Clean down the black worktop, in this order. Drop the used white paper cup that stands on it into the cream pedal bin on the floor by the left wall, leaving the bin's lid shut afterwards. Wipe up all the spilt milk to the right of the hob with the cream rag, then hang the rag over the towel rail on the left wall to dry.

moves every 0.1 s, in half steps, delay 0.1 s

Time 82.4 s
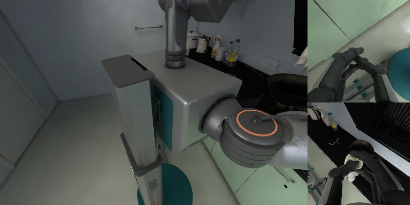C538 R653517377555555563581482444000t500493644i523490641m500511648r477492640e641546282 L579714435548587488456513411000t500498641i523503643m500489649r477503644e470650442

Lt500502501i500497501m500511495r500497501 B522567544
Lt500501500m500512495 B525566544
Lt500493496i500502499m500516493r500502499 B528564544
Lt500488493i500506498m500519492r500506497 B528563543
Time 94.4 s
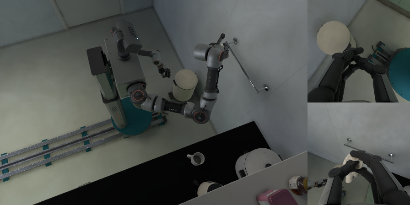C567 R600741437567554551567484428000t500494644i523490641m500511648r477491640e567772352 L533939508545587479439513421000t500497641i523502644m500488650r477502644e427875540

R595482505509514500500 Lt500499499i500499500m500513494r500499500
R598484507510514498500 Lt500499500i500499501r500499501
R594488511510512498500 Lt500496499i500500499m500515494r500500499
R581492514507508499500 Lt500492496i500503498m500517493r500503498
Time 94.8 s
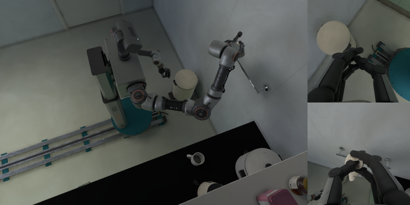C567 R624737438572551547559490420000t500494643i523490641m500511648r477492640e568770358 L534939508545587479439513421000t500497641i523502644m500489649r477502644e427875540

R573494516 Lt500496498i500501499m500515494r500501499
R569496519 Lt500496498
R566500521
R566502524 Lm500516493
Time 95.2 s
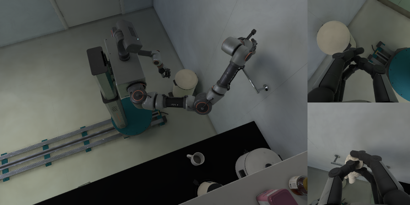C567 R638736441572551547558491419000t500494643i523490641m500511648r477492640e569769364 L534939508545587479439513421000t500497640i523503643m500488650r477503643e427875540

R566502526
R564506525
R550516520 Li500501500r500501500
R526534511e508526511
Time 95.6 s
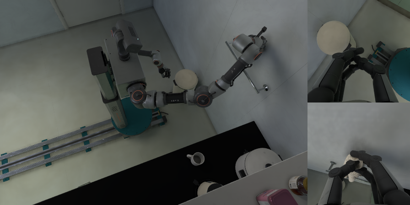C567 R652738447572551547558491419000t500494643i523490641m500511648r477492640e569765374 L534939508545587479440513421000t500497640i523503643m500488650r477503643e427875540

R508548502 Li500500501r500500501
R499552497 Lt500499499i500498501m500514494r500498501
R496558498501500498500 Lt500501501i500497501m500513495r500497501
R497566501 Lt500501501i500497501r500497501
